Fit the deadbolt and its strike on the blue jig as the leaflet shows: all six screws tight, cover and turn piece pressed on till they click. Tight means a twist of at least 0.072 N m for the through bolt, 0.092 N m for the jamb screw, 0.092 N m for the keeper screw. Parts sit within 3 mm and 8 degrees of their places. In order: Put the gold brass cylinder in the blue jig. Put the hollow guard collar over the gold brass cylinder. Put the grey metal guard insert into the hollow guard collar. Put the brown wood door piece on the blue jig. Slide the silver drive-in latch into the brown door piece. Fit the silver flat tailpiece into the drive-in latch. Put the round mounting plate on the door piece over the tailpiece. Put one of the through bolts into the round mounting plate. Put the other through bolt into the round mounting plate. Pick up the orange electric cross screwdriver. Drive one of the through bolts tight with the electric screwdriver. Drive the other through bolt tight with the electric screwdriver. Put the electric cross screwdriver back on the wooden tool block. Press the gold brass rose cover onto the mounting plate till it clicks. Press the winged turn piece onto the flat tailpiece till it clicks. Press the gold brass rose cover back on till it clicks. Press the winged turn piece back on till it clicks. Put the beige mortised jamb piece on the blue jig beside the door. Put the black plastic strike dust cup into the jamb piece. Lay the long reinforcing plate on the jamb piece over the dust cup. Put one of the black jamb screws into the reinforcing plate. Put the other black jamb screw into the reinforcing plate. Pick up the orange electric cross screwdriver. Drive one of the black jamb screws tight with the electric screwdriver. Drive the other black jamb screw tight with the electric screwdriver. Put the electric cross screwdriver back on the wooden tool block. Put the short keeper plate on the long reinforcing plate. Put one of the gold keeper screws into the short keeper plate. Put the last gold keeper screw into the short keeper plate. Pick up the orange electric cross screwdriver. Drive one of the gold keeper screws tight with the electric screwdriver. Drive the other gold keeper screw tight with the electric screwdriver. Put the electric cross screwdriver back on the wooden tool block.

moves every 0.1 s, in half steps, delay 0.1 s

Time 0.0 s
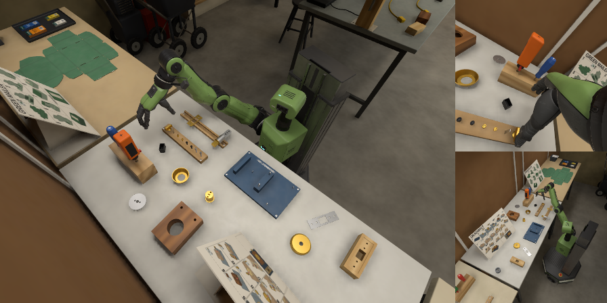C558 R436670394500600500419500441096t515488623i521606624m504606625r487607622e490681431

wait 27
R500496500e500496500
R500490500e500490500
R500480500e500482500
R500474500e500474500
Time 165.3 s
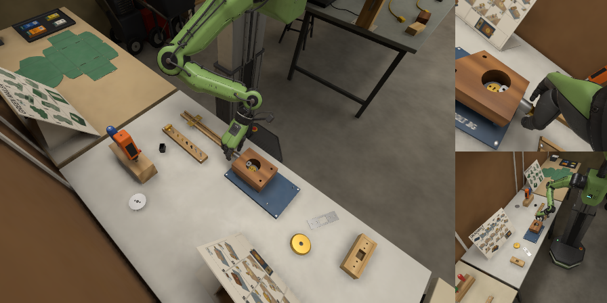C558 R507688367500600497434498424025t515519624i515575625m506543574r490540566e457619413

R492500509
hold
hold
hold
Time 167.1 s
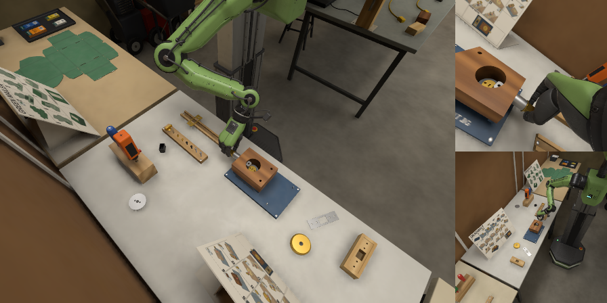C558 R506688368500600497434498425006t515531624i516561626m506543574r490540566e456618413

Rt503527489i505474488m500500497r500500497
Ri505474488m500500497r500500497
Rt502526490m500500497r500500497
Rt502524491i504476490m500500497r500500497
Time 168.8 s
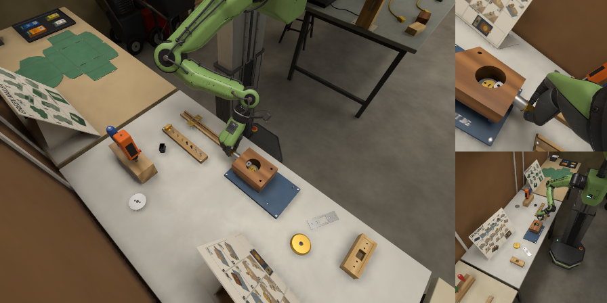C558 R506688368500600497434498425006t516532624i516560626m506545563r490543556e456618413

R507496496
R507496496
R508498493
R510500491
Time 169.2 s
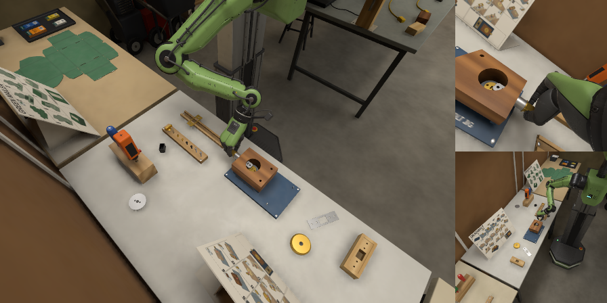C558 R507687368500600497435498424006t516532624i515560626m506545563r490543556e457619413

R512500490
R510500493
R510500493
R510498491
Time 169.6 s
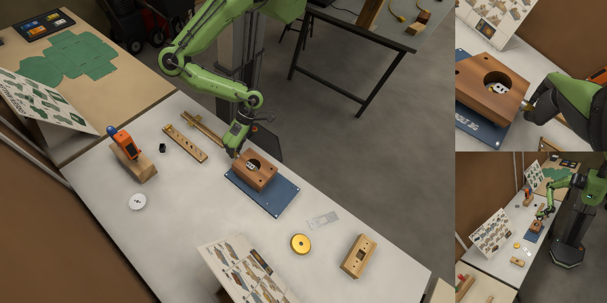C558 R509687366500600497434498425006t516532624i515560626m506545563r490543556e459622413

R508498491
R506498494
R505500496
R505500496
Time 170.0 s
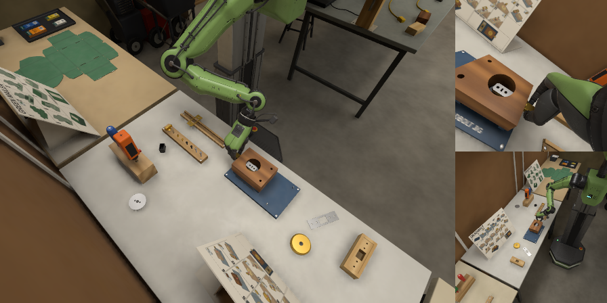C558 R511687364500600497434498424006t516532624i515560626m506545563r490543556e460623412

R503500497
hold
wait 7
Rt500507498i501492497
Rt500501500i500499500
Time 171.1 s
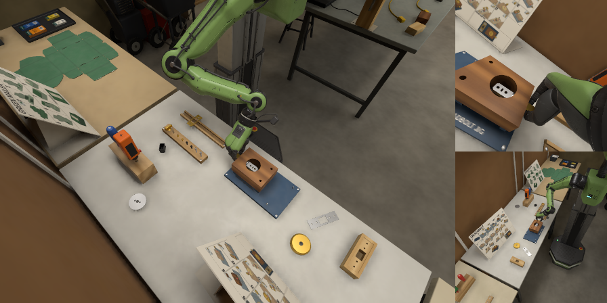C558 R511687363500600497434498424006t516532624i515560626m506545563r490543556e461624412

Rt500499500i500502500
Rt501498500i500503500
Rt501496500i500503500
Rt500492500i499508500m500500502r500499502
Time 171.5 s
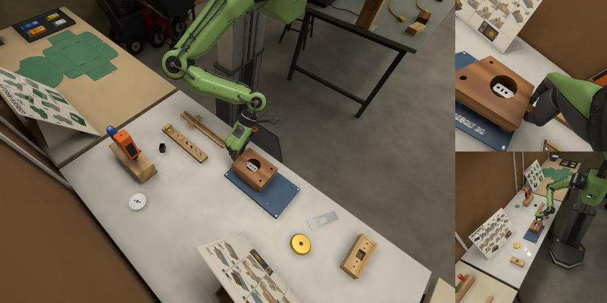C558 R511687363500600497434498424010t516529624i515563626m506545563r490543556e461624412

Rt499495500m500499505r500499505
Rm500499504r500499505
Ri500501500m500499507r500499506
Rr500499505
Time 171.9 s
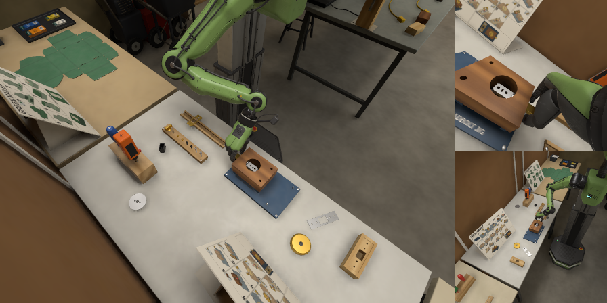C558 R511687363500600497434498424018t515524624i515571626m506543568r490541561e461624412

Rm500500505r500499504
hold
Rm500500502r500500501
R497500503r500500501
R495500506
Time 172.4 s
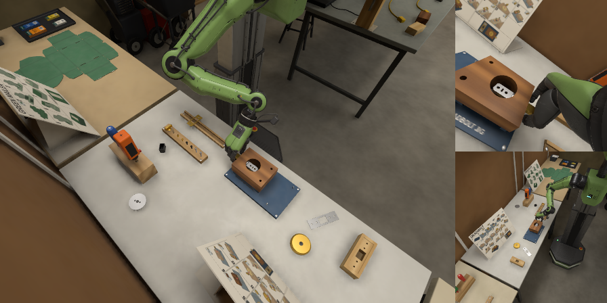C558 R511687363500600497434498424018t515524624i515571626m506543573r490540565e461624412

R495500506m500501501
hold
hold
R500498500
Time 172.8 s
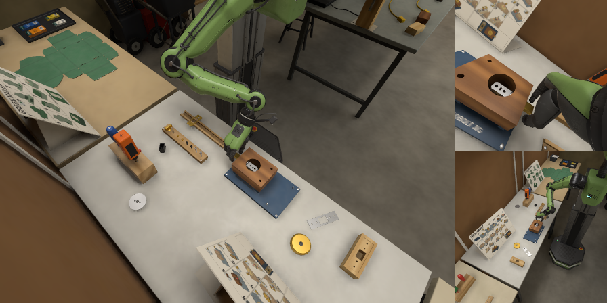C558 R510687364500600497435498424018t515524624i515570626m506544574r490540566e460623412

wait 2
R500496500
R500482500e499484498
R500464500e499466498
R500452500500500500500e499452498
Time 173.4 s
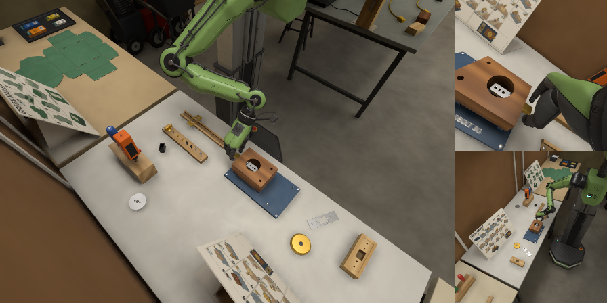C558 R510685364500600497434497425018t515524624i515570626m506544574r490540566e460622412

R500454500e499454498
R500462500e499462498
R500478500
hold
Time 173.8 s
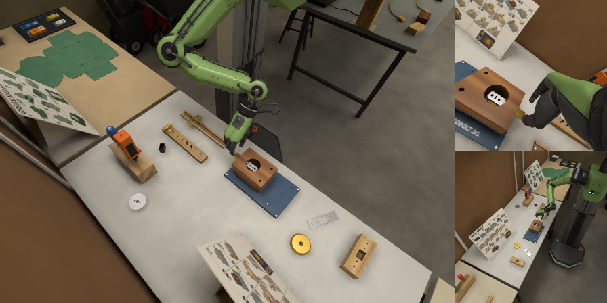C558 R510676364500600497434497425018t515524624i515570626m506544574r490540566e460612412

hold
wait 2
B500500499
B500500492
B500500480
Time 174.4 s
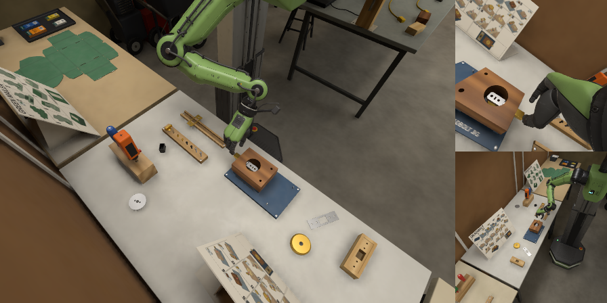C558 R510676364499600497434497425018t515524624i515570626m506544574r490540566e459612412

R498500501 B500500466
B500500454
B500500444
B500500435
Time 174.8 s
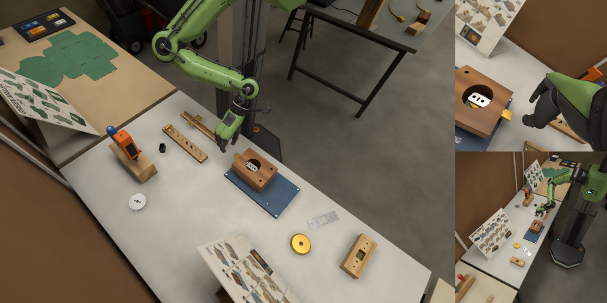C558 R498676368499600497427497432018t515524624i515570626m506544574r490540566e451612423

B500500428
R498500501 B500500423
B500500420
B500500420
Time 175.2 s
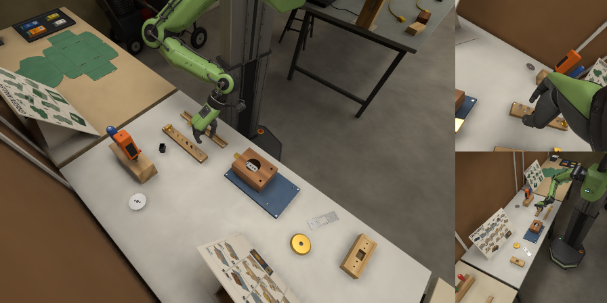C558 R475676379498600497414497449018t515524624i515570626m506544574r490540566e441611443

B500500421
B500500425
B500500430
B500500438
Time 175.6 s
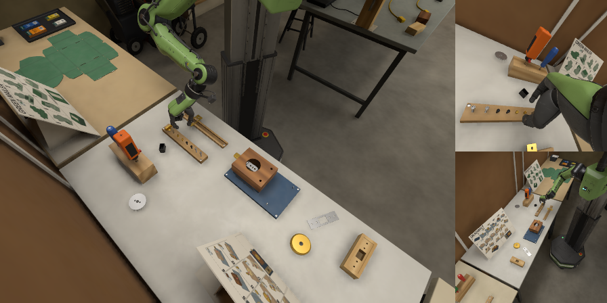C558 R454676395498600497405497469018t515524624i515570626m506544574r490540566e435611465

B500500447
R502498499 B500500458
B500500470
R501498497 B500500484
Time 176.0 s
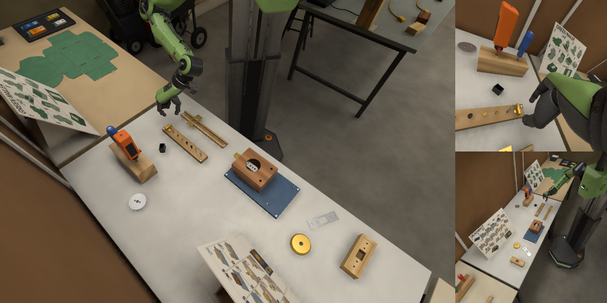C558 R443676409497600498401497483018t515524624i515570626m506544574r490540566e434611478

R501500496
hold
hold
hold
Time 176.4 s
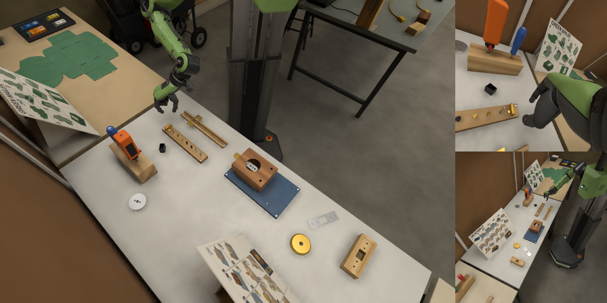C558 R441676410497600498401497485018t515524624i515570626m506544574r490540566e434612479

R501498502
hold
hold
hold
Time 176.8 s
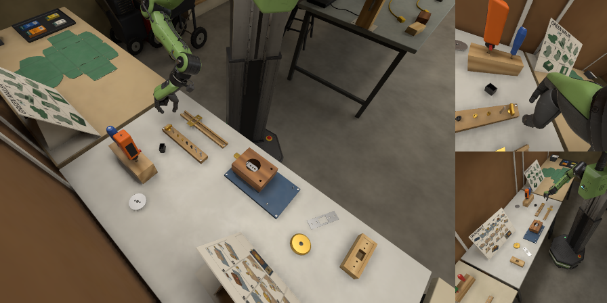C558 R442676410497600498401497485018t515524624i515570626m506544574r490540566e434612479

R500500500500496500500t500504500i500493499
R500500500502494499500
R501498497504488501500t500504500i500494500
R501498496506482500500t500504500i500496500
R500500494507476502500
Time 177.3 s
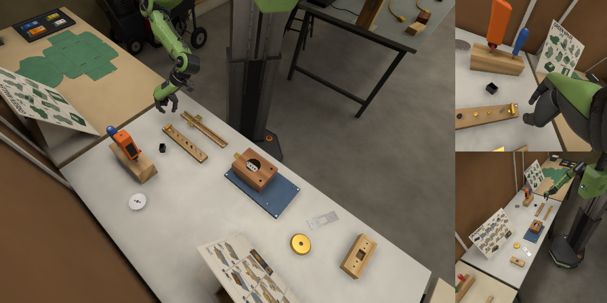C558 R442676409497600500402497479011t515528624i515564625m506544575r490540566e433610479

R502500493509474501500t500501500i500499500
R502500493509472501500t500506498i501493498m500500499r500500499
R501500491509470503500t500502500i500499500r500499500
R502500493509468503500t500505499i501494499r500500499
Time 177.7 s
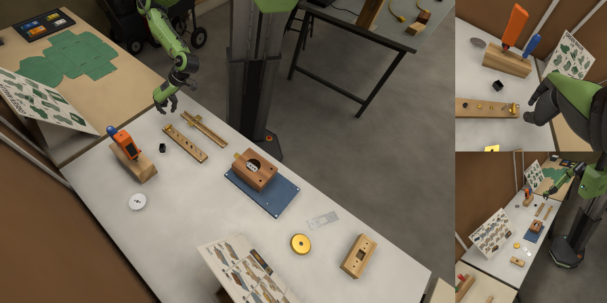C558 R442676408496600504407498463006t515531624i516561625m506544574r490540566e431608478

R502500493509466503500t501511497i502489496m500500497r500500497
R504500492509466503500t500499501i500503501m500500501r500500501
R504502492509468503500i499508502r500500501
R504502492509468503500m500500502r500500502
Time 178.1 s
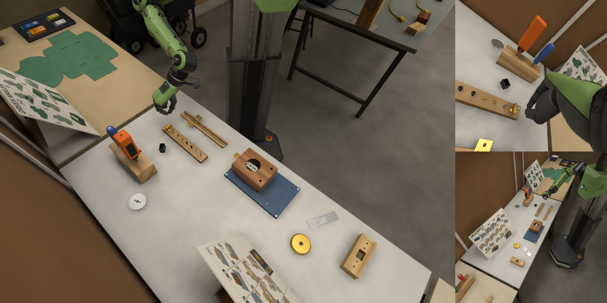C558 R442676407492599510419499441000t516538622i517553623m507544572r490540564e429605478

R504502492509468503500
R506504494508468504500
R506504494508468504500
R504504492508466504500
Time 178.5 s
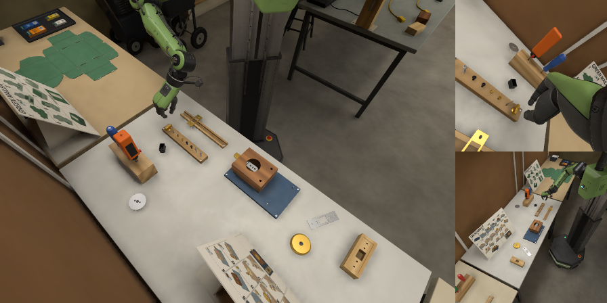C558 R442676406486598514435502424005t515532625i516562625m507544574r490540566e427603477

R504504492508466504500
R505504494508466504500
R506504494506468505500
R506504492506468505500
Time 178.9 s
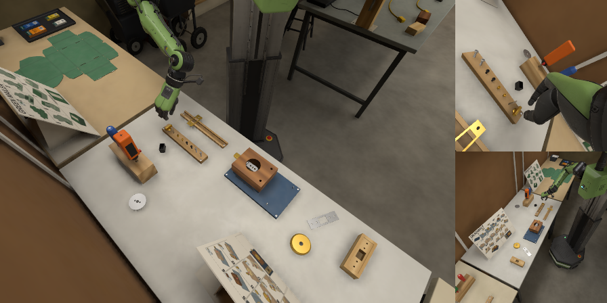C558 R443677404479596515458505410006t515532625i516562625m507544574r490540566e425599476

R505506494506468505500
R505506494506466505500
R505506494506466505500
R505506494504466505500
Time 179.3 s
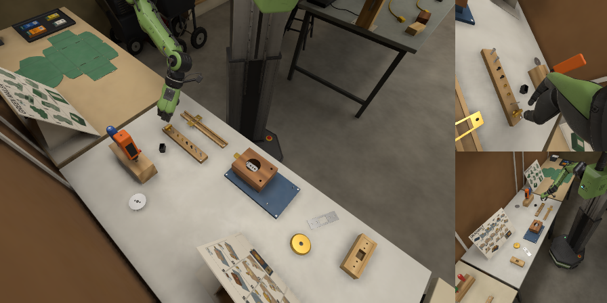C558 R444678403472595513480508402006t515532625i516562625m507544574r490540566e424597475

R505506494504468505500
R504504492504468507500
R502504493502466508500
R503506495502466506500
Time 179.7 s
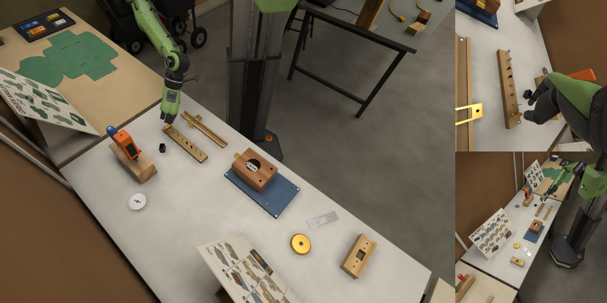C558 R444679401464593508503510401006t515532625i516562625m507544574r490540566e422595475

R503506495502466506500
R503508495502466506500
R501508496502466506500
R501506497501468504500
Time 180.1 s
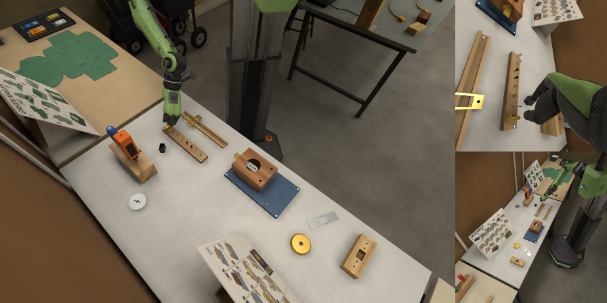C558 R444681400459591500527512405006t515532625i516562625m507544574r490540566e421593474

R501506497499468504500
R501508497499466504500
R501508497499466504500
R500506500499468504500
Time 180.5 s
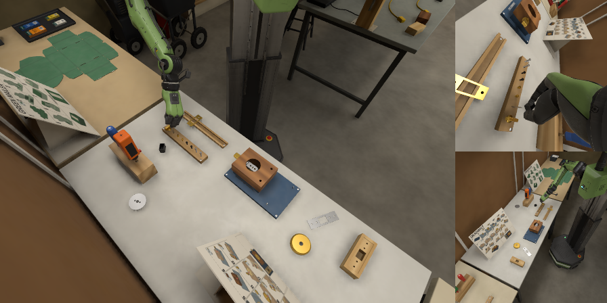C558 R444682399457590491546514412006t515532625i516562625m507544574r490540566e420590473

R500506500499472504500
R500506500497476505500
R500504500499480503500
R501502502498484501500
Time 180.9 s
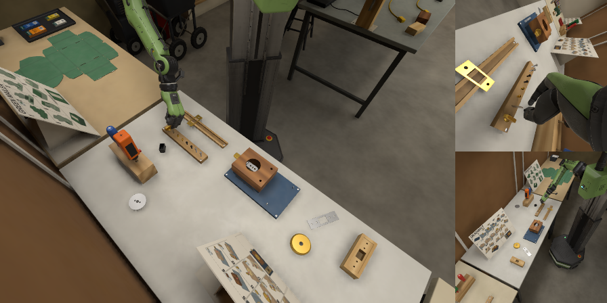C558 R444683398457588480564515425006t515532625i516562625m507544574r490540566e419588472

R500502500500490500500
hold
R500500500500498500500
hold
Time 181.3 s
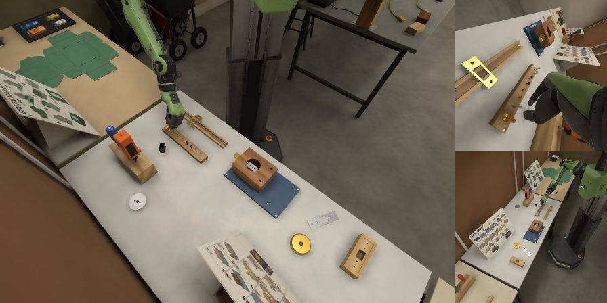C558 R444684398458588477569514429006t515532625i516562625m507544574r490540566e418587471

hold
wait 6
R500504500499500498500
R501506502497498497500
R501508502496498495500
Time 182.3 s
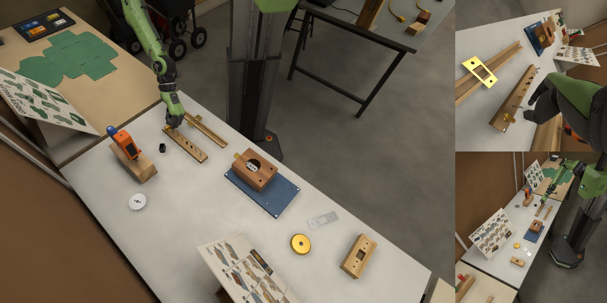C558 R444684398459588477570513429006t515532625i516562625m507544574r490540566e419588472

R500510500496498495500
R500510500496498495500
R501510502496496495500
R503510501496496493500
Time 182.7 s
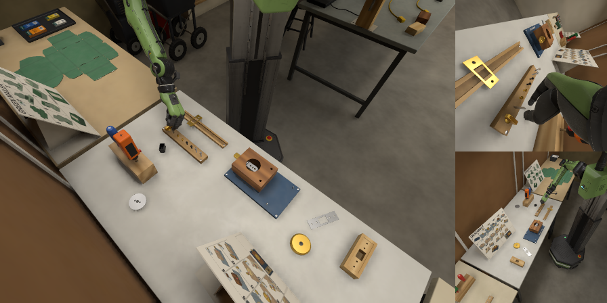C558 R444686398463589474571509430006t515532625i516562625m507544574r490540566e420590474

R503510501494498494500
R501510502494498495500
R501510502496498495500
R501508502496498495500
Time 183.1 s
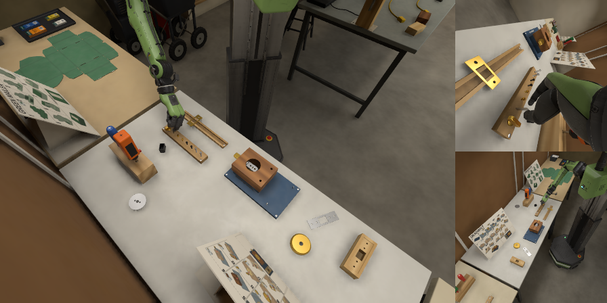C558 R444688399467590470573504432006t515532625i516562625m507544574r490540566e422593476

R501508502496498495500
hold
R501502502
hold
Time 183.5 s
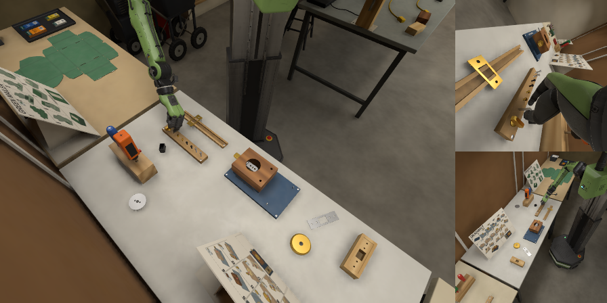C558 R445690399470590468574500432006t515532625i516562625m507544574r490540566e422594477

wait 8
R499498498
hold
hold
hold
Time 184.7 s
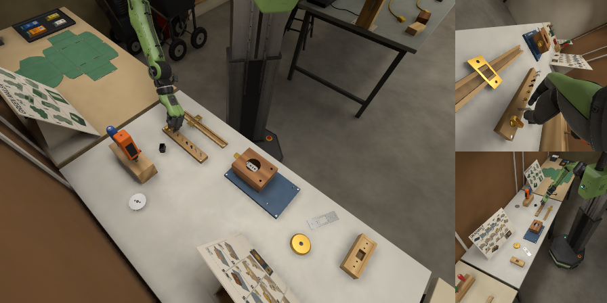C558 R444690399470590468574500432006t515532625i516562625m507544574r490540566e422593477

Rt500506500i500495500
hold
R500500500t500506500i501494500
Rt500505500i501494500
Rt500505500i501495500
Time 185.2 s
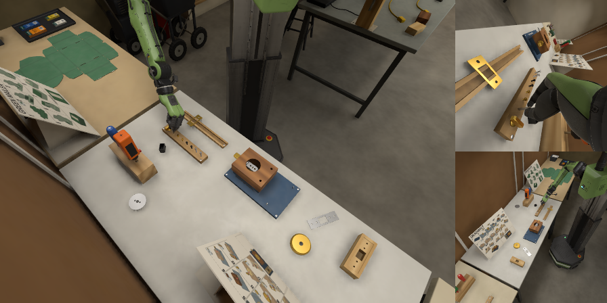C558 R444690399470590468574500432000t515539625i516556626m507544574r490540566e422593477

Rt500502499
Rt501515494i502485494m500500498r500500498
Rt503527487i505473486m500500497r500500497
Rt505535481i508466479m500500497r500500497
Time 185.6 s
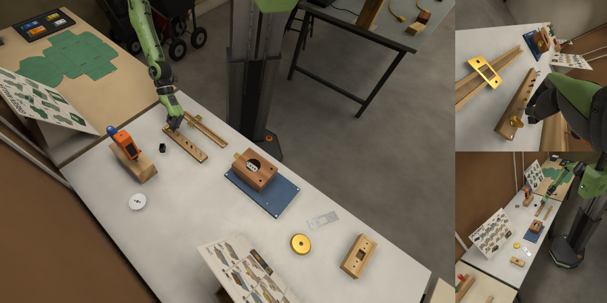C558 R444690399470590468574500432000t515541624i516552625m507544573r490540564e422593477

Ri507467480m500500497r500500497
Rm500500497r500500497
Rm500500497r500500497
Rm500500497r500500497
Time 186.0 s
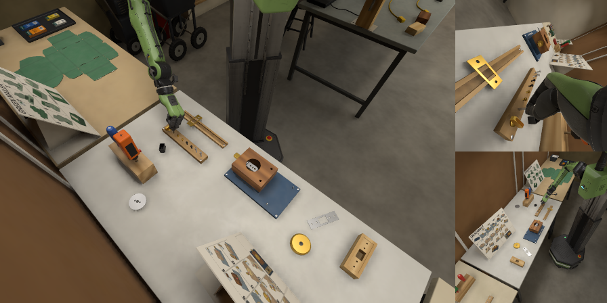C558 R444690399470590468574500432000t515542624i517552625m507544569r490540561e422594477

hold
Rm500500497r500501497
hold
Rm500500497
Rr500501499
hold
Rm500501499r500502499
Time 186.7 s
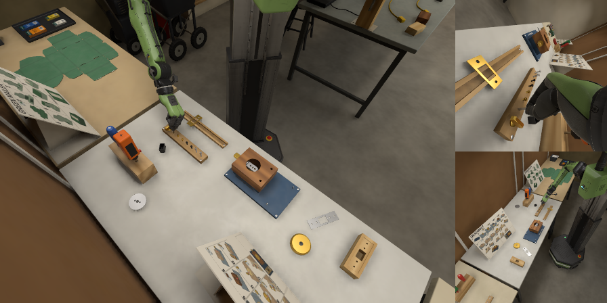C558 R444690399470590468574500432000t515542624i517552625m507544564r490542556e422594477

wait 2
R500496500
R500484500e500484500
R500468500e501468502
R501460502e501460502
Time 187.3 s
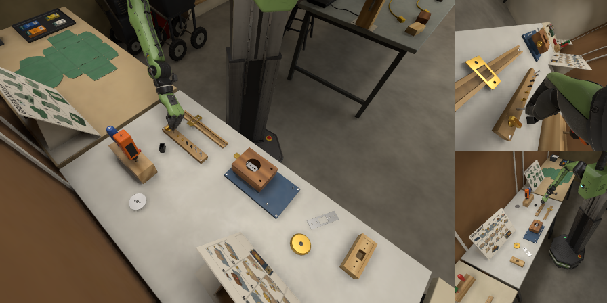C558 R444687398470590468574500432000t515542624i517552625m507545563r490543556e422592477

R501466502e501466502
R501482502
R500496500
Rt511532482
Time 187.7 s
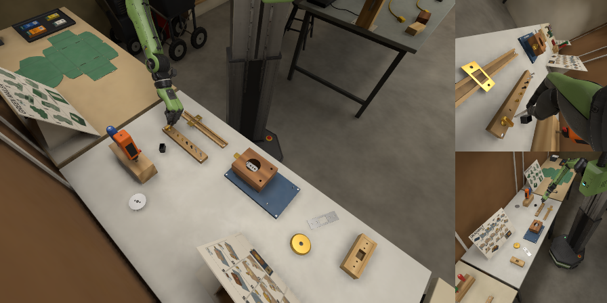C558 R444682399470590468574500432000t508548621i518546623m507545563r490543556e422586477

Rt509520489i503486490
Rt509518490
hold
hold
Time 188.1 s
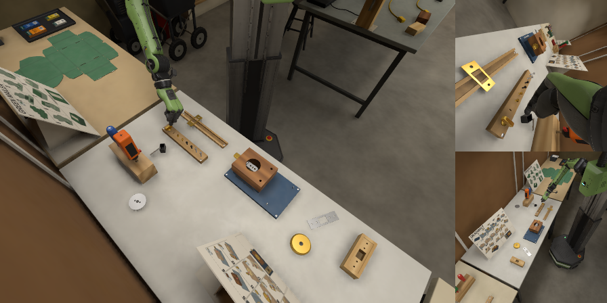C558 R444682399470590468574500432000t509555618i520535617m507546563r490543556e422586477

hold
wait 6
Ri503488492
Rt508512494i500497498
Rt506491505i497520509m500500502r500499501
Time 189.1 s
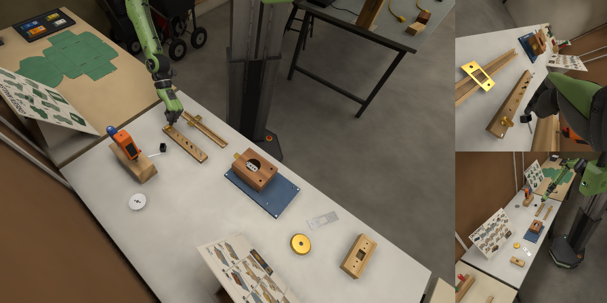C558 R444682399470590468574500432000t509555618i520535617m507546563r490543556e422586477

Rt499460509i496548510m500498506r500498504
Rt503444507i496562505m500498509r500499505
Rt504449504i497551501m500500506r500499505
Rt506468497i499527495m500500506r500499506
